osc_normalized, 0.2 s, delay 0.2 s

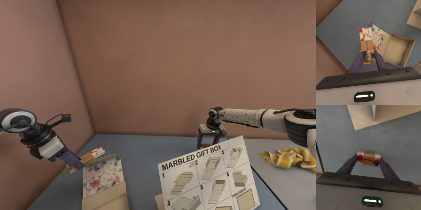R 562 -489 70, 10 -4 -99, 35 94 0, 84. L 565 194 189, 19 -26 -95, -82 -58 -1, 44. Base. Camera 158 -29 583, 88 -29 -39, -31 -95 0

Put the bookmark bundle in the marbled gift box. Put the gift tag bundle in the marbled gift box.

[0.000, 0.000, 0.000, 0.000, 0.000, 0.000, -0.14, -0.222, -0.089, -0.132, -0.018, -0.002, -0.173, 0.48, 0.000, 0.000, 0.000]
